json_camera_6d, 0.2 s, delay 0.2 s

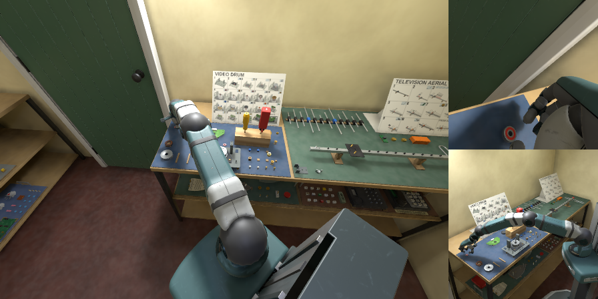R -291 -146 1087, -1 65 76, -41 -69 59, 16, tips 17 25 106, 17 68 108, 6 43 74. Base. Head -43 49. Camera 735, 0 -66 -75
{"arm": {"position": [-0.291, -0.146, 1.087], "rotation": [-0.911, 0.309, -0.274, -0.413, -0.692, 0.592], "gripper": 0.016, "thumb": [0.017, 0.025, 0.106], "index": [0.017, 0.068, 0.108], "middle": [0.006, 0.043, 0.074]}, "base": [0.000, 0.000, 0.000], "head": [-0.748, 0.847]}

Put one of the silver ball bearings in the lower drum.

{"arm": {"position": [-0.297, -0.134, 1.102], "rotation": [-0.909, 0.311, -0.277, -0.416, -0.691, 0.591], "gripper": 0.015, "thumb": [0.017, 0.025, 0.106], "index": [0.016, 0.069, 0.108], "middle": [0.006, 0.044, 0.074]}, "base": [0.000, 0.000, 0.000], "head": [-0.747, 0.847]}
